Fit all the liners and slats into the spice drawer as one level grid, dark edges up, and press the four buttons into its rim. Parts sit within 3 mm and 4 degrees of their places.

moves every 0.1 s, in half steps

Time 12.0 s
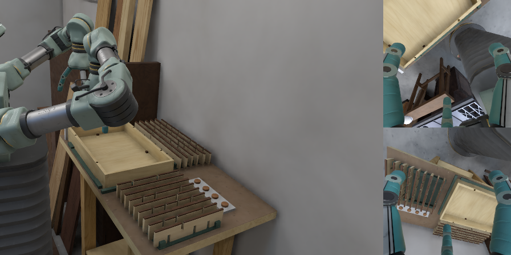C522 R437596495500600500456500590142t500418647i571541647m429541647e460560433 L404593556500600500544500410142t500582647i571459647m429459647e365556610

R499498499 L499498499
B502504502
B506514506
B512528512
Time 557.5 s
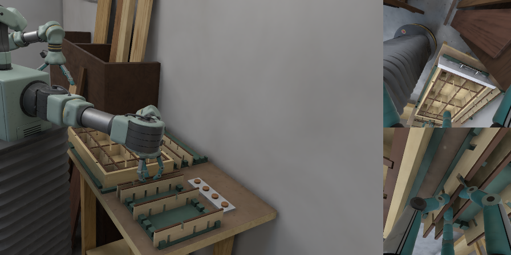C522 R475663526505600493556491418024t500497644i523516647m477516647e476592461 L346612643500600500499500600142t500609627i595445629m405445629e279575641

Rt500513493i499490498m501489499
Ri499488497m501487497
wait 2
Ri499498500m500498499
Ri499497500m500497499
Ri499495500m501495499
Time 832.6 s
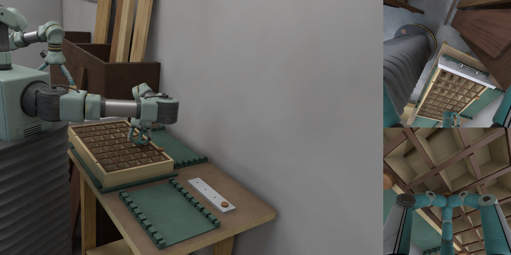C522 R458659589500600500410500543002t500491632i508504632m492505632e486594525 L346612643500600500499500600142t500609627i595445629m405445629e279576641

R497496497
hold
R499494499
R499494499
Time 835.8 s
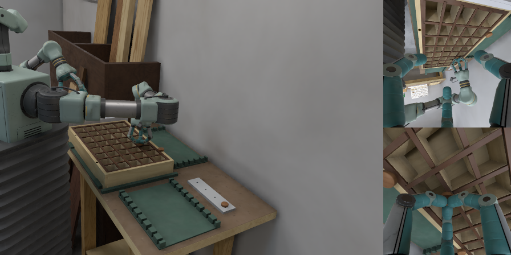C522 R458658589500600500410500543002t500491632i507505632m492505632e486594525 L379618622558576471529514595087t500559647i541477647m458476647e289617641

L547508467494506466500t500490500i489506500m510506500
L548508469494508466500t500491500i495503500m509505500
L549510470494506466500t500489500i495503500m505503500
L551510466494506466500t500488500m503502500
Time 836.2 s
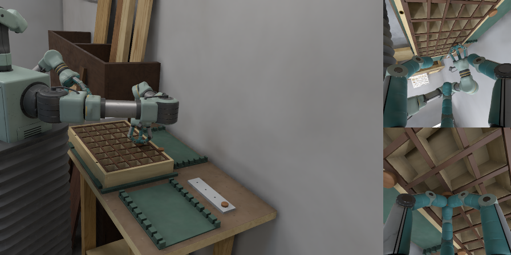C522 R458658589500600500410500543002t500491632i507505632m492505632e486594525 L388619616572560465536511592061t500545647i531482647m470483647e293629637

L551510463494506466500t500488500
L551508463494506466500t500494498i491505497m510505497
L551508466496506465500t500497500i500500499m501500500
L551508469496504465500t500498500i501499500
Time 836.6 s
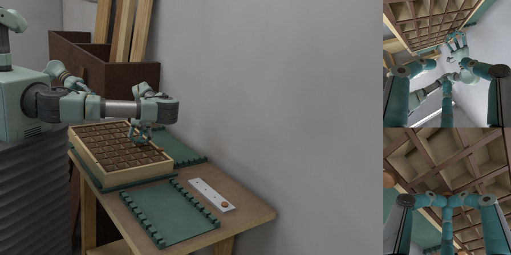C522 R458658589500600500410500543002t500491632i507505632m492505632e486594525 L398621610580544460542507591045t500534646i525486645m475486646e298641631

L551508469496504465500e539578446
L551510466494502466500t500499500
L551510466494502466500
L549510467496502465500
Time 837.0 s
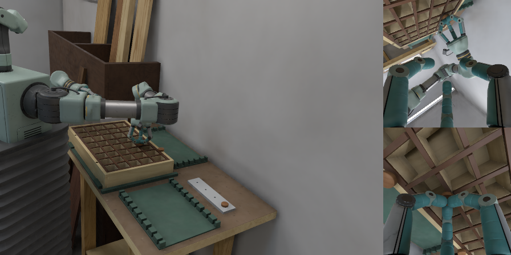C522 R458658589500600500410500543002t500491632i507505632m492505632e486594525 L407622604587526457544501590049t500533647i528484646m472484647e304654622

L547508470496502465500
L542508472496502467500
L537506474497500472500
L530506479497500477500
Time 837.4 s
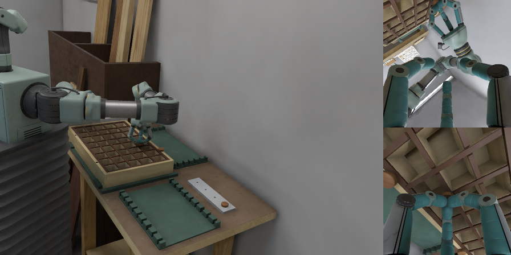C522 R458658589500600500410500543002t500491632i507505632m492505632e486594525 L415623599589508456545495589049t500533647i528484646m472484647e310663611

L520504483497500483500
L510502490499500490500
hold
hold
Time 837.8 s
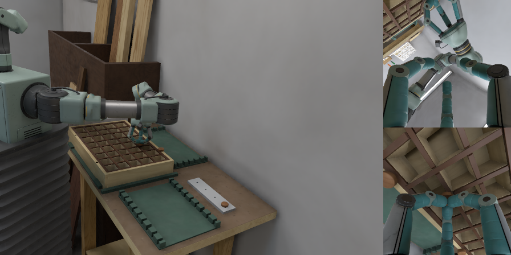C522 R458658589500600500410500543002t500491632i507505632m492505632e486594525 L418624597590500456544492589049t500533647i528484646m472484647e312667607

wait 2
R497494497
R497488497
R499480499
R499474499t500503498i496500498
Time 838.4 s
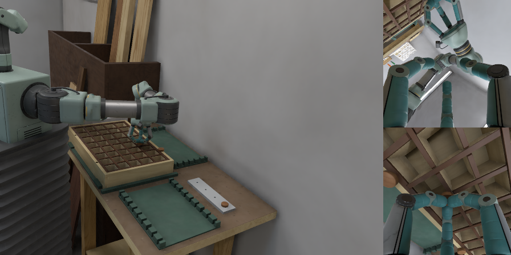C522 R458656589500600500410500543002t500491632i507505632m492505632e486593525 L418624597590500456544492589049t500533647i528484646m472484647e312667607

R499468499501500504500
R496464499503498508500
R490464499506494514500
R487470499510492518500
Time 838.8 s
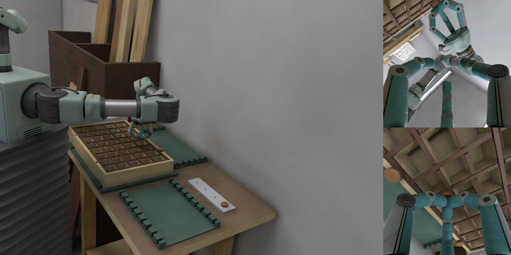C522 R458651589496600502409496542002t500491632i507505632m492505632e486591523 L418624597590500456544492589049t500533647i528484646m472484647e312667607

R483476497511490523500
R483480497513490524500m504499498
R484480496513490524500
R484482496514490523500
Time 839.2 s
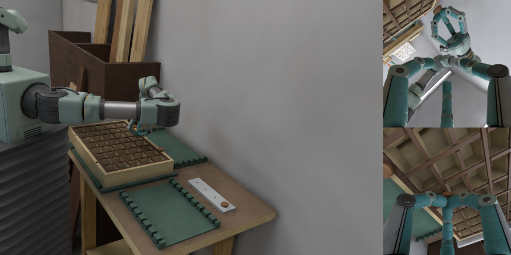C522 R455648589483598508409481536002t500491632i507506632m492505633e487593518 L418624597590500456544492589049t500533647i528484646m472484647e312667607

R486482494516490524500
R484482496516490524500
R486482497516490524500
R486482500514490523500
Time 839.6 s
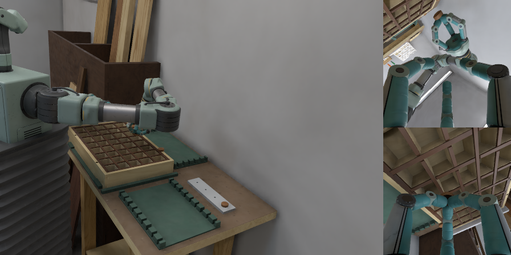C522 R453645589469594515410466528002t500491632i507506632m493505633e488595512 L418624597590500456544492589049t500533647i528484646m472484647e312667607

R486482500517492523500m505498497
R486482500517492523500
R486482500517492523500
R487482499517490523500
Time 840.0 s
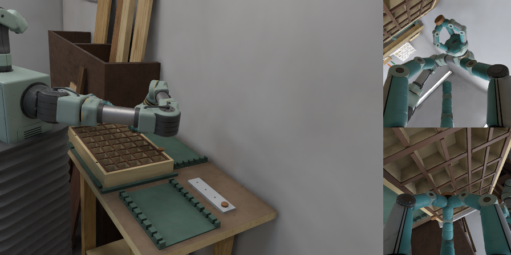C522 R450642589456587522415452520002t500491632i507506632m493506633e488597507 L418624597590500456544492589049t500533647i528484646m472484647e312667607

R484484499517490523500
R484484499517492523500
R484484499517492523500
R486482497518494521500
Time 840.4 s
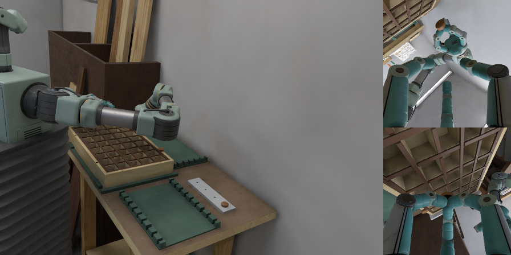C522 R448640589444578528421440510002t500491632i507506632m493506633e488599503 L418624597590500456544492589049t500533647i528484646m472484647e312667607

R486482497518494521500
R483482494518492521500
R482482496518492521500
R483482494518492521500
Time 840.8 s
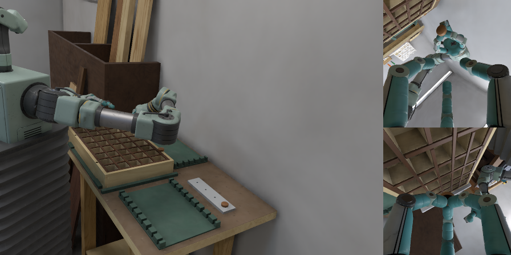C522 R445637589433567533429430499002t500491632i507506632m493506633e487601499 L418624597590500456544492589049t500533647i528484646m472484647e312667607

R483484497518494521500
R484484499518494521500
R483484500521496521500
R484484499521496521500
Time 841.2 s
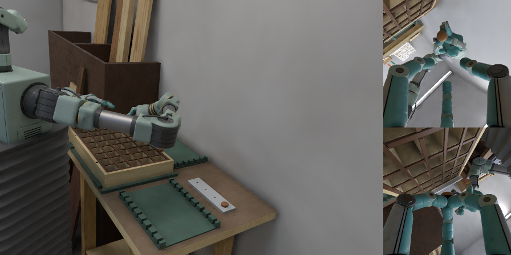C522 R443634589425554537438422489002t500491632i507506632m493506633e487603497 L418624597590500456544492589049t500533647i528484646m472484647e312667607

R483484497521496521500
R483482497520496520500
R484482499520496520500
R484482499520496520500
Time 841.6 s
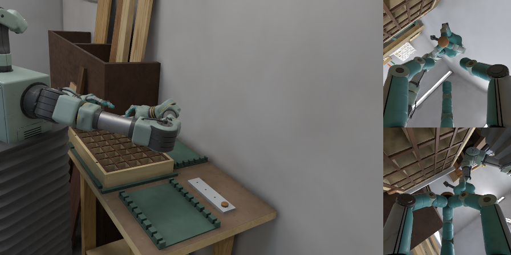C522 R440631589418540541448417478002t500491632i507506632m493506633e487605494 L418624597590500456544492589049t500533647i528484646m472484647e312667607

R484484499521496521500
R483484497521496521500
R483484497521498521500
R482482499520498520500
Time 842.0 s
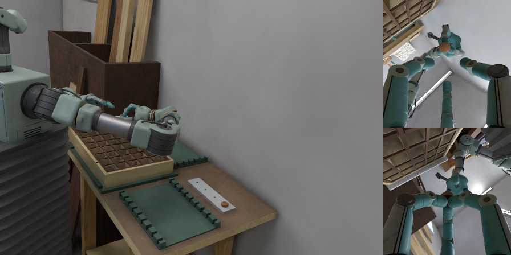C522 R438629589413525543459415466002t500491632i507506632m493506633e486608493 L418624597590500456544492589049t500533647i528484646m472484647e312667607

R482482499520498520500i497498498m504497496
R483484500521498518500
R483486500521498518500
R486488500517500517500
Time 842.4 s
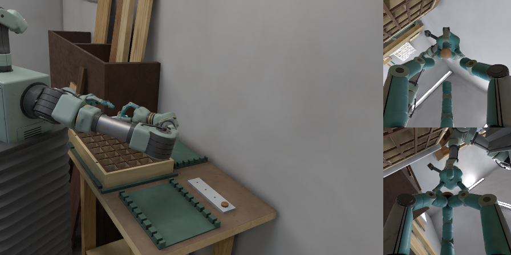C522 R436626589411510544469416456002t500491632i507505632m493505632e485612493 L418624597590500456544492589049t500533647i528484646m472484647e312667607

R489490500514500514500
R492492500510500510500e500508506
R492494500
hold
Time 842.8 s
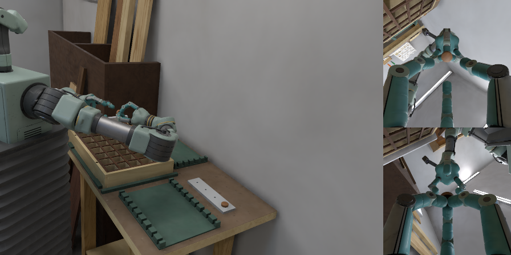C522 R434625589410500545475417450002t500491632i507505632m493505632e485613493 L418624597590500456544492589049t500533647i528484646m472484647e312667607

R496496499
hold
hold
L497498497t500498499i498501499m503502499
L499498496t500490497i488507496m513507495
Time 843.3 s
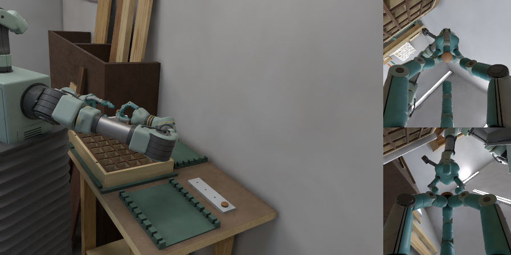C522 R434624589410500544475417450002t500491632i507505632m493505632e485613493 L418624597590500456544492589047t500532646i527484646m473484646e312667607

L501498496t500498500i497502500m503502499
L503496494t500490498i488507496m512507496
L506496494t500502502i504498503m495498503
Ri496499497m504497497 L507496493i504498502
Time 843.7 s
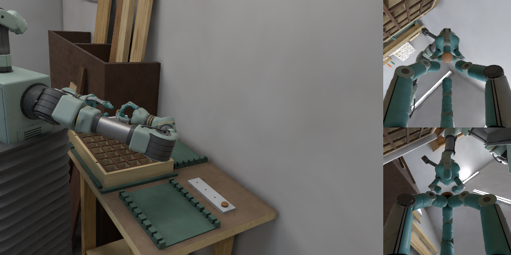C522 R434624589410500544475417450002t500491632i507505632m493505632e485613493 L419624597590500456544492589029t500524645i519489644m482489644e313667607

L508498491
L510498490
L510498493m499499500
L510498493
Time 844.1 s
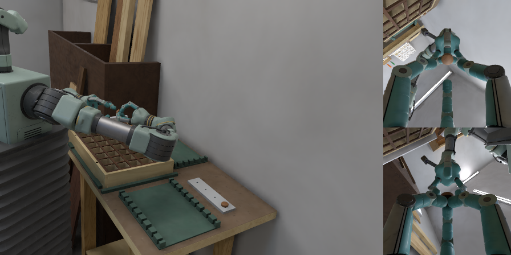C522 R434624589410500544475417450002t500491632i507506632m493505632e485613493 L421624595590500456544492589042t500529647i525486647m475486647e315667606

L508498494
L508498494
L508498494
L508496494
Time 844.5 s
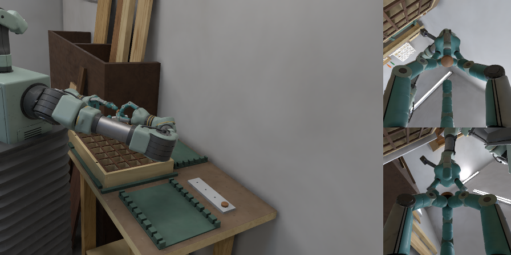C522 R434624589410500544475417450002t500491632i507506632m493505632e485613493 L423624595590500455544492589042t500529647i525486647m475486647e316667606

L508496491
L508496491
L508498491
L508498491
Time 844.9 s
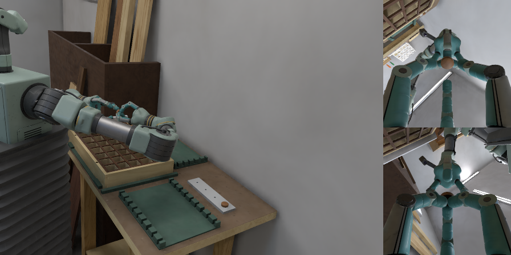C522 R434624589410500544475417450002t500491632i507506632m493505632e485613493 L425624593590500456544492589042t500529647i525486647m475486647e318667605

L508498491
L508496491
L510496493
L510496493
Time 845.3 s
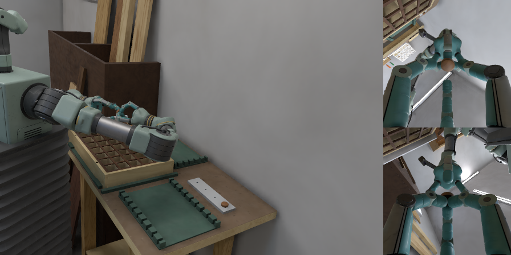C522 R434624589410500544475417450002t500491632i507506632m493505632e485613493 L427624592590500456544492589042t500529647i525486647m475486647e320667605

L510496493
L510498493
L508498491
L507496493
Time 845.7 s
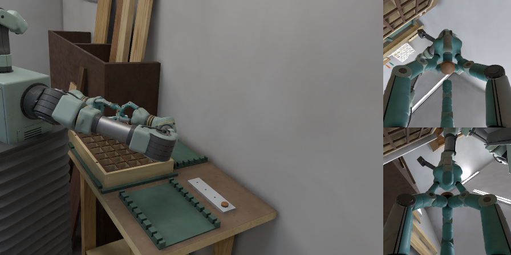C522 R434624589410500544475417450002t500491632i507506632m493505632e485613493 L429624591590500456544492589042t500529647i525486647m475486647e322667604

L504494496
L503494497
hold
L500498497
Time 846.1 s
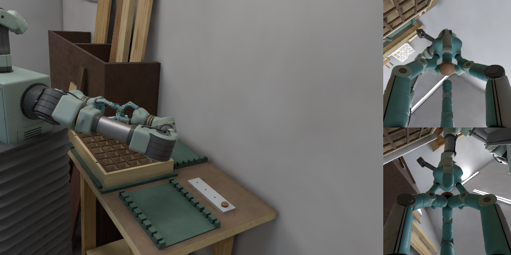C522 R434624589410500544475417450002t500491632i507506632m493505632e485613493 L430624591590500456544492589042t500529647i525486647m475486647e323666604

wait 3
L497498497
hold
L500498497
hold
L501496499
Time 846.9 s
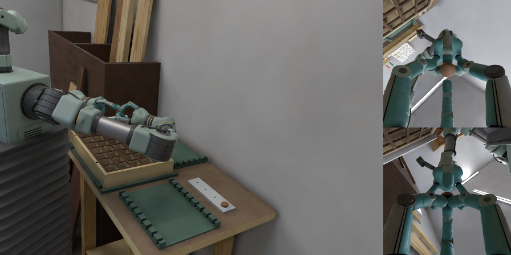C522 R434624589410500544475417450002t500491632i507506632m493505632e485613493 L431624590590500456544492589042t500529647i525486647m475486647e323666604

hold
Rm504498498
L499498499
hold
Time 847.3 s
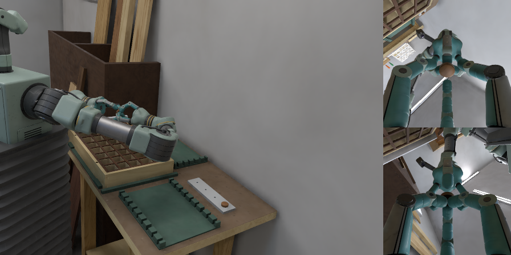C522 R434624589410500544475417450002t500491632i507506632m493505632e485613493 L431624590590500456544492589042t500529647i525486647m475486647e324666604

hold
hold
Lt500495500i496502500m504502500
Lm505503500
Lt500494500i495503500
